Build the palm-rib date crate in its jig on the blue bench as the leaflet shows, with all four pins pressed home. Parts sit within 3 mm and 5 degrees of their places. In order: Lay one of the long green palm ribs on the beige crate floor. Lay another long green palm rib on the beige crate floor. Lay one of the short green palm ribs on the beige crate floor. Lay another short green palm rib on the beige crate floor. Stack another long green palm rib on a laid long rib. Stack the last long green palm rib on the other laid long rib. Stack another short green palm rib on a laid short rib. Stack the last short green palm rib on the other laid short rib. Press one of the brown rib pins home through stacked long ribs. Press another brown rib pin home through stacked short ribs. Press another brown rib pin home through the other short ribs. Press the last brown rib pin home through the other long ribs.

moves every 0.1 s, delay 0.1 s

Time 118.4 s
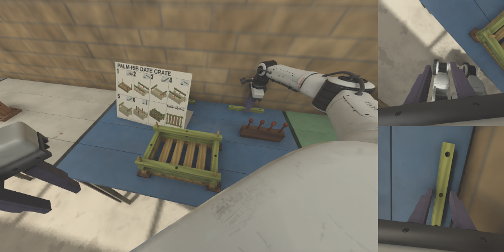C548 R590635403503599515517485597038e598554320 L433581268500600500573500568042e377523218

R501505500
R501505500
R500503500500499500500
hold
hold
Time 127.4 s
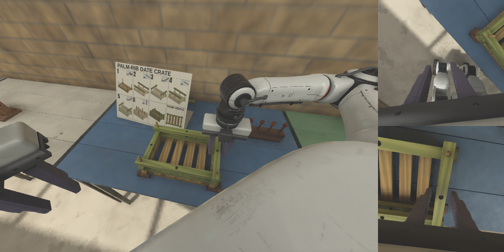C548 R527612313500600500598500481042e602548318 L433581268500600500573500568042e377523218

R501473508500496500500
R502473516501493500500
R504481522502489500500
R505490525503485500500
R505494527503483500500
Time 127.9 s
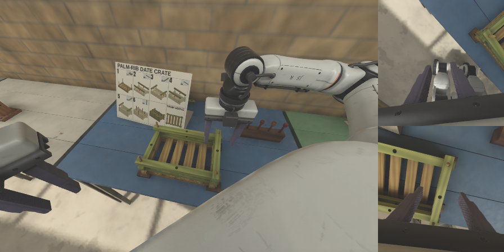C548 R528600320500600502600501495080e603544318 L433581268500600500573500568042e377523218

R505495528503483500500
R505496527504483500500
R504497527504483500500
R503499528504483501500
R502501529504483501500
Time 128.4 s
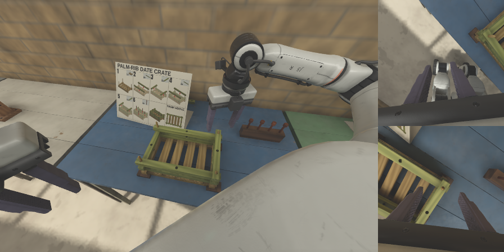C548 R530597334498600507597500524080e605543316 L433581268500600500573500568042e377523219

R501501529504483502500
R501501529504483502500
R501501528505483502500
R501501527505483503500
R501501527504483503500
